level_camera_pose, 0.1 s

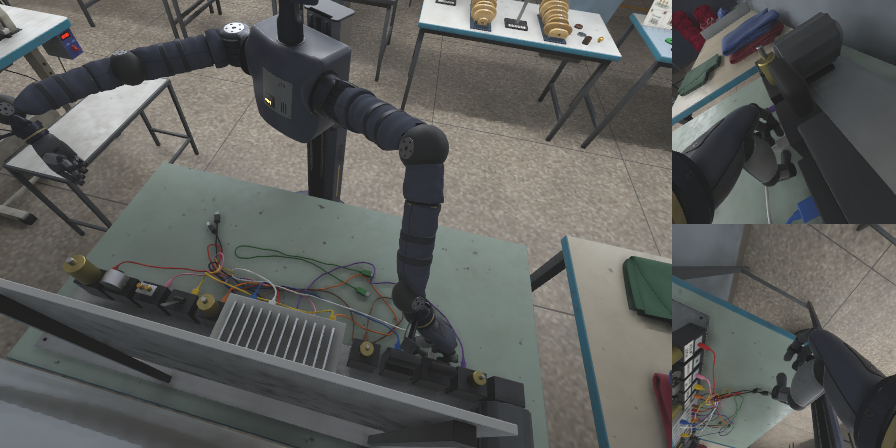R -680 709 619, 84 34 -41, -31 94 15, 10, tips 18 29 107, 18 65 108, 6 43 74, -10 41 66, -22 40 59. L 281 834 180, -4 98 -22, -95 3 30, 13, tips 17 -27 107, 17 -67 108, 6 -44 71, -10 -41 61, -22 -40 56. Base. Camera 862, 4 82 57, 100 -5 0
R330677405584534459469594515010t500500500i500500500m500500500r500500500l500500500 L570709295496598478405503530013t500500500i500500500m500500500r500500500l500500500 B500500500

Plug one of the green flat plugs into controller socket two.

Rt500500499i500501500 L570708295496598478405503530013m500500502r500502503l501501503
